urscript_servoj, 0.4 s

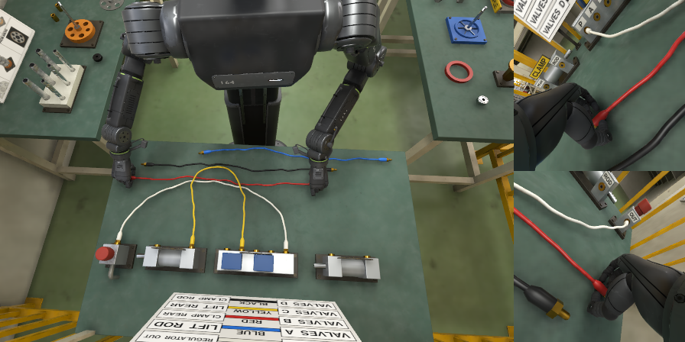R joints -47 23 27 99 51 -28 -29, 203 -474 -1, -1 -11 -99, 99 -10 0, 11, tips 14 23 90, 14 56 92, 5 37 62, -8 34 55, -18 33 50. L joints -32 31 -25 115 -21 -47 45, 271 204 0, 1 11 -99, -100 8 0, 11, tips 15 -23 90, 14 -56 91, 5 -36 62, -9 -34 55, -18 -33 50. Torso joints 891. Base. Camera 546 -10 950, -34 1 -94, 5 100 -1
servoj([-0.8251, 0.3947, 0.4717, 1.7238, 0.8909, -0.4843, -0.4977]) # right
rq_move(222) # right
set_thumb([0.014, 0.023, 0.090]) # right
set_index([0.014, 0.056, 0.092]) # right
set_middle([0.005, 0.037, 0.062]) # right
set_ring([-0.008, 0.034, 0.055]) # right
set_little([-0.018, 0.033, 0.050]) # right
servoj([-0.5576, 0.5454, -0.4433, 2.0146, -0.3692, -0.8152, 0.7858]) # left
rq_move(222) # left
set_thumb([0.015, -0.023, 0.090]) # left
set_index([0.014, -0.056, 0.091]) # left
set_middle([0.005, -0.036, 0.062]) # left
set_ring([-0.009, -0.034, 0.055]) # left
set_little([-0.018, -0.033, 0.050]) # left
set_torso([0.891])
set_base([0.000, 0.000, 0.0000])

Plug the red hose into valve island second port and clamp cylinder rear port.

servoj([-0.8214, 0.3969, 0.4679, 1.7155, 0.8929, -0.4800, -0.5012]) # right
rq_move(240) # right
set_thumb([0.014, 0.027, 0.090]) # right
set_index([0.014, 0.051, 0.092]) # right
set_ring([-0.008, 0.034, 0.056]) # right
set_little([-0.017, 0.033, 0.049]) # right
servoj([-0.5572, 0.5426, -0.4428, 2.0116, -0.3715, -0.8145, 0.7871]) # left
rq_move(240) # left
set_thumb([0.014, -0.027, 0.091]) # left
set_index([0.014, -0.051, 0.092]) # left
set_base([0.000, 0.000, -0.0001])
